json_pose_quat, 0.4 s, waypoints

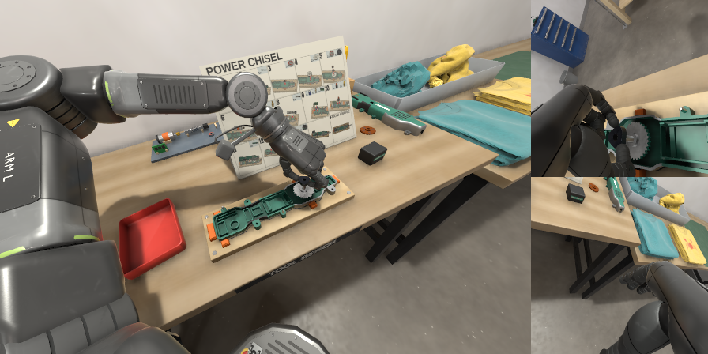R 332 -336 204, 0 0 -100, 97 26 0, 96, tips 15 -12 123, 21 106 124, 4 106 125, -13 107 122, -28 104 102. L 447 121 59, 21 -6 -98, 14 99 -3, 13, tips 17 -27 107, 18 -66 108, 6 -45 63, -10 -43 56, -22 -42 51. Base. Head 29 35. Camera 172 41 375, 58 39 -71, 47 -88 -10
{"right": {"position": [0.332, -0.336, 0.204], "rotation": [0.002, -0.609, -0.793, 0.000], "gripper": 0.096, "thumb": [0.015, -0.012, 0.123], "index": [0.021, 0.106, 0.124], "middle": [0.004, 0.106, 0.125], "ring": [-0.013, 0.107, 0.122], "little": [-0.028, 0.104, 0.102]}, "left": {"position": [0.447, 0.121, 0.059], "rotation": [0.109, 0.067, 0.992, -0.021], "gripper": 0.013, "thumb": [0.017, -0.027, 0.107], "index": [0.018, -0.066, 0.108], "middle": [0.006, -0.045, 0.063], "ring": [-0.010, -0.043, 0.056], "little": [-0.022, -0.042, 0.051]}, "base": [0.000, 0.000, 0.000], "head": [0.498, 0.619]}

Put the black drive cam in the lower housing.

{"right": {"position": [0.331, -0.336, 0.204], "rotation": [-0.003, -0.611, -0.791, -0.001]}, "left": {"position": [0.446, 0.118, 0.055], "gripper": 0.000, "thumb": [0.017, -0.029, 0.105], "index": [0.018, -0.061, 0.106], "little": [-0.021, -0.041, 0.052]}, "head": [0.491, 0.618]}
